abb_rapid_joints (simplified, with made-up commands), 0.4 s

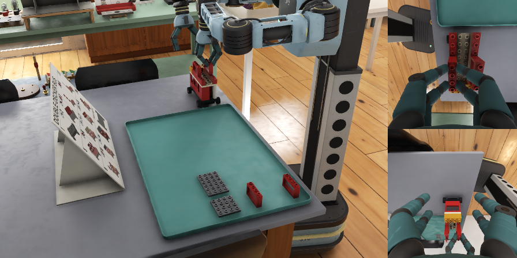R joints 60 58 -53 98 -86 95 24, 471 -241 918, -8 34 -94, -97 -22 1, 80, tips 19 -48 131, 19 48 131, -19 48 131, -19 -48 131. L joints 85 10 -84 95 -93 94 95, 401 -45 919, -3 -1 -100, 98 20 -3, 8, tips 19 12 130, 19 -13 130, -19 -12 131, -19 12 131. Torso joints 649. Base. Camera 574 1417 1510, -6 -85 -52, -100 9 -3
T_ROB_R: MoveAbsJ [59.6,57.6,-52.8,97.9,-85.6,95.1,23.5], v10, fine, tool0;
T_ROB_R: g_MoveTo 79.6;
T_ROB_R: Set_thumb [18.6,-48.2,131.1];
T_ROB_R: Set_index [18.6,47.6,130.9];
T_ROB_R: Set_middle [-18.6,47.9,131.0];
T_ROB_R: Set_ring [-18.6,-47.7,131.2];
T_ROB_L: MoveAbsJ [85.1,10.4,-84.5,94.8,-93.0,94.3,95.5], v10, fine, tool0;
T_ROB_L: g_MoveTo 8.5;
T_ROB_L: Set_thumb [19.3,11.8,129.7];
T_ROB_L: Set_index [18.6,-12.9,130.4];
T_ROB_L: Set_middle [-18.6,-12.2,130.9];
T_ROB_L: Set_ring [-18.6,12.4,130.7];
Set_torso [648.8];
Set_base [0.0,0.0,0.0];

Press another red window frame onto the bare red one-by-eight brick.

T_ROB_R: MoveAbsJ [59.7,57.4,-52.8,97.6,-85.6,95.1,23.4], v10, fine, tool0;
T_ROB_R: g_MoveTo 79.8;
T_ROB_R: Set_thumb [18.6,-48.5,131.0];
T_ROB_R: Set_index [18.6,47.8,131.1];
T_ROB_R: Set_middle [-18.6,48.0,130.8];
T_ROB_R: Set_ring [-18.6,-47.4,131.0];
T_ROB_L: MoveAbsJ [84.4,10.4,-85.2,94.4,-93.6,93.6,95.2], v20, fine, tool0;
T_ROB_L: g_MoveTo 0.0;
T_ROB_L: Set_thumb [19.3,-8.2,119.7];
T_ROB_L: Set_index [17.6,21.1,108.4];
T_ROB_L: Set_middle [-19.6,23.7,106.0];
T_ROB_L: Set_ring [-19.6,-22.7,107.7];
Set_base [-0.1,0.1,0.0];
